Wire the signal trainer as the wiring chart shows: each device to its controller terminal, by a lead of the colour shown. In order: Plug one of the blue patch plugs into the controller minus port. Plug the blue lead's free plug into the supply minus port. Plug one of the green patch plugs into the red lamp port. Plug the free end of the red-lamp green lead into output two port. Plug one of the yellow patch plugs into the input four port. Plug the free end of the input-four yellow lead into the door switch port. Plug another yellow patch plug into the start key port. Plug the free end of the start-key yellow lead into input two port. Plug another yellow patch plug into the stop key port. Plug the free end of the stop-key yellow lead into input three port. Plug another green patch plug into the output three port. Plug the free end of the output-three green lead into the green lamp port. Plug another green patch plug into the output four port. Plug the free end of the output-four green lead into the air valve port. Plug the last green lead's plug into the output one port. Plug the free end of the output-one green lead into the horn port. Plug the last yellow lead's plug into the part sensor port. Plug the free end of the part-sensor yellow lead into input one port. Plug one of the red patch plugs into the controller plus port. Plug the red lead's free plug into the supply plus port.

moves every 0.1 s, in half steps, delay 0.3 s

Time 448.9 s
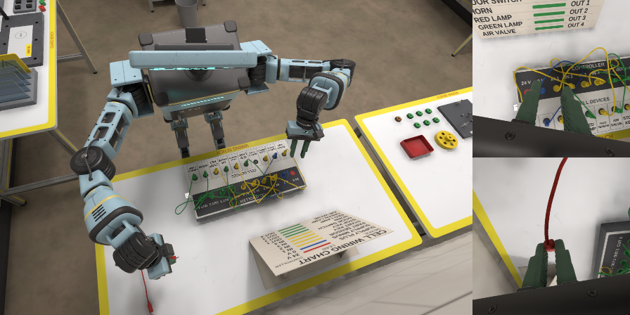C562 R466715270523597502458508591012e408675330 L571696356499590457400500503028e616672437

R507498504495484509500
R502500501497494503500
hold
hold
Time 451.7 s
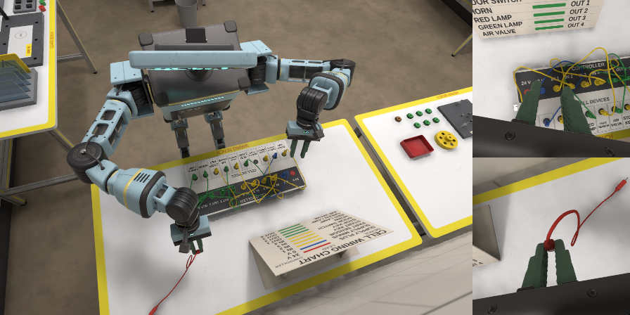C562 R486715276517588456405503470012e406671331 L571696356499590457400500503028e616672437

R506502502496488499500
R504502501496492501500
R502500501
hold
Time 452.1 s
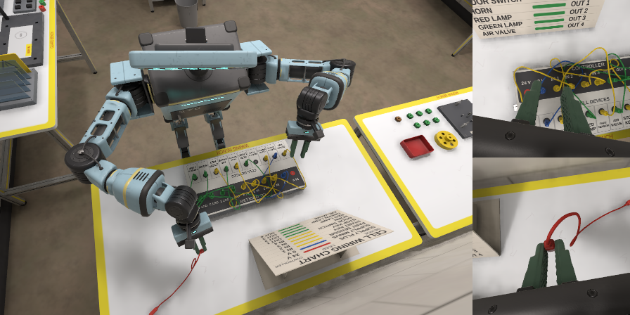C562 R489715277525585454411501455012e404672331 L571696356499590457400500503028e616672437

hold
B499501500
B498505500
R502500501 B496510500
B493515500
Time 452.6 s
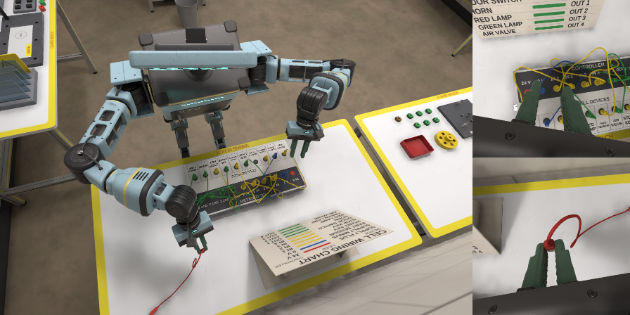C562 R489715277525585453412500452012e404672331 L571696356499590457400500503028e616672437

B491520500
B490525500
B488528500
B487531500
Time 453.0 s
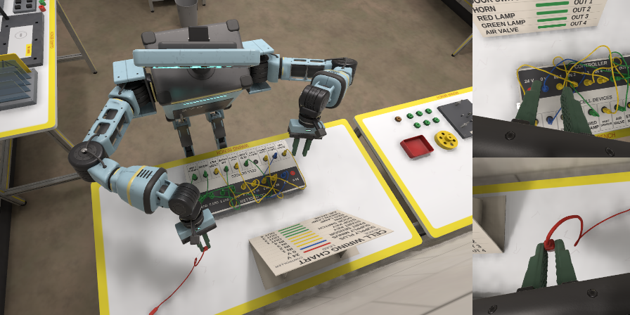C562 R492716279525585453412500452012e407672334 L573696358499590457400500503028e619672440

B486534500
B485535501
B484536501
B485536500
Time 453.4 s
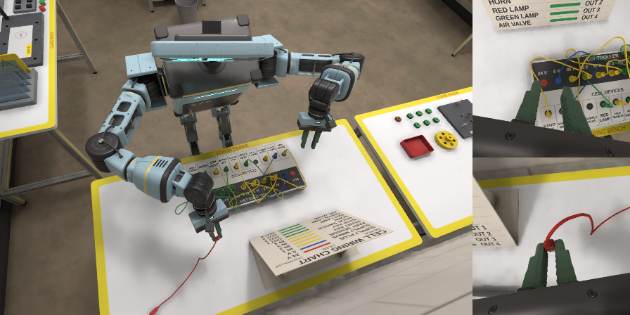C562 R504716289525585453412500453012e420672345 L585696368499590457400500503028e632672451

B485536500
B485535500
B486532500
B488529500
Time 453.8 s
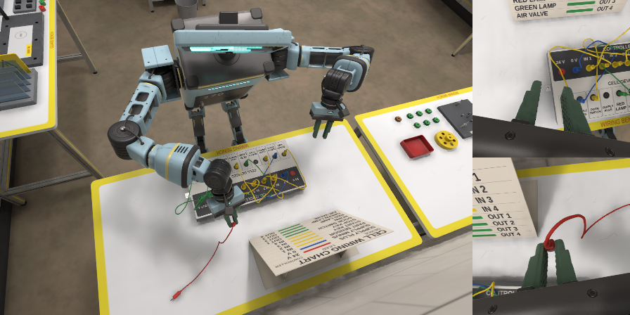C562 R517715301525585453412500452012e433672356 L598696380499590457400500503028e645672462

B489526500
B491522500
B493517500
B495513500
